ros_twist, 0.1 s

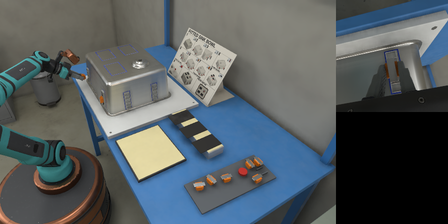R 377 107 66, 76 -19 -62, 24 97 0, 23. Base. Camera -125 -1105 794, 55 56 -63, 71 -70 0

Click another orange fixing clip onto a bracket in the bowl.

twist: {linear: {x: 0.011, y: 0.002, z: 0.005}, angular: {x: 0.00, y: 0.00, z: 0.00}}
gripper: {position: 0.000}
cmd_vel: {linear: {x: 0.000, y: 0.000}, angular: {z: 0.00}}
